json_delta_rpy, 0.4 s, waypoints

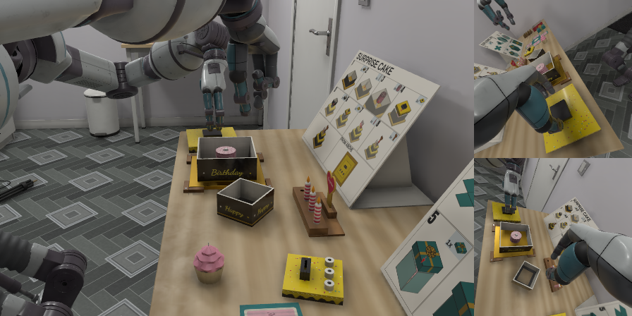R 625 -181 1024, 0 0 -100, 67 74 0, 13, tips 21 35 153, 23 82 155, 9 54 93. L 584 241 854, 0 -1 -100, -2 100 -1, 71, tips 21 -12 153, 30 -104 154, 5 -104 154. Base. Camera 487 -912 1239, 14 91 -40, 99 -15 0

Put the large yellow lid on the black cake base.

{"right": {"position": {"x": 0.0, "y": 0.2, "z": -0.1}, "thumb": {"thumb_x": 0.6, "thumb_y": 0.3, "thumb_z": 0.0}, "index": {"index_x": 0.4, "index_y": -0.5, "index_z": -0.5}, "middle": {"middle_x": -0.8, "middle_y": 0.0, "middle_z": -0.3}}, "left": {"position": {"x": -1.1, "y": 1.6, "z": -34.1}, "rotation": {"roll": 0.1, "pitch": -0.1, "yaw": 0.0}, "thumb": {"thumb_x": 0.1, "thumb_y": 0.4, "thumb_z": 0.0}, "index": {"index_x": 0.0, "index_y": -0.2, "index_z": 0.0}, "middle": {"middle_x": 0.0, "middle_y": -0.2, "middle_z": 0.0}}}
